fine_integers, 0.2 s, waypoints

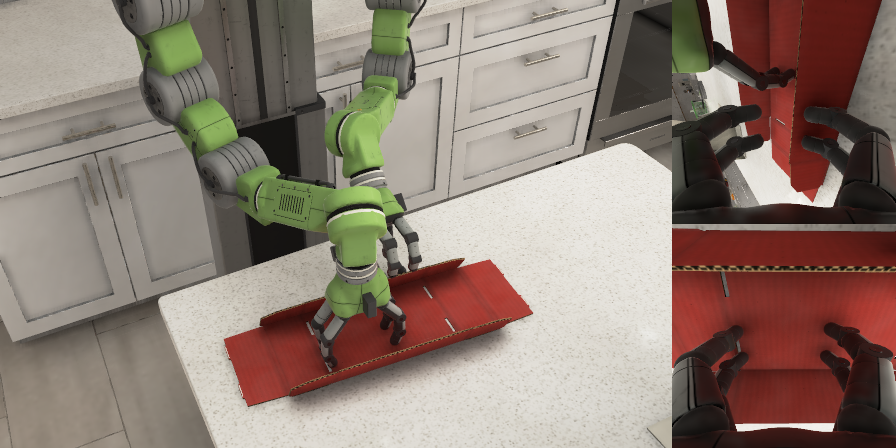R 511 -61 17, 2 1 -100, 3 100 1, 90, tips 18 -53 147, 18 53 147, -18 53 146, -18 -53 147. L 452 39 61, 76 -4 -65, -65 2 -76, 41, tips 18 27 129, 18 -30 130, -18 -30 130, -18 28 129. Base. Camera 1230 -398 923, -71 30 -64, 41 91 -3
51114,-6146,1728,461,31256,97,8963,1788,-5296,14666,1842,5267,14671,-1842,5275,14640,-1842,-5311,14658,45232,3925,6057,-16783,17527,-8154,4100,1807,2696,12937,1842,-3005,13022,-1842,-3015,13026,-1842,2804,12943,0,0,0

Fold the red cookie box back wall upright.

50834,-6282,89,491,31392,-29,9092,1800,-5259,14709,1842,5366,14769,-1842,5260,14637,-1842,-5300,14813,43494,3657,6283,-16128,19146,-7371,4279,1805,2877,13072,1842,-3023,13030,-1842,-3034,13034,-1842,2998,13134,-14,4,2
